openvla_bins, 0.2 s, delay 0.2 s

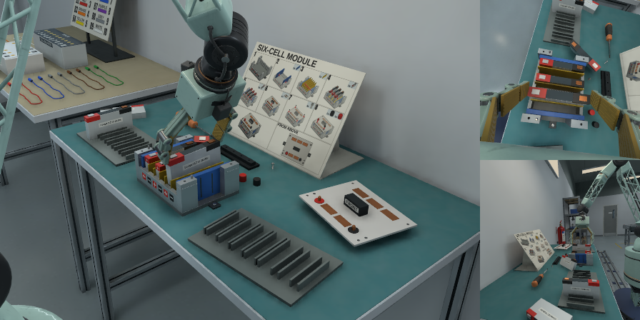R -117 -34 1220, -27 57 77, 78 -35 53, 147. Camera 668, 0 -89 -46

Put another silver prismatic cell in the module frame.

128 131 129 128 128 128 189
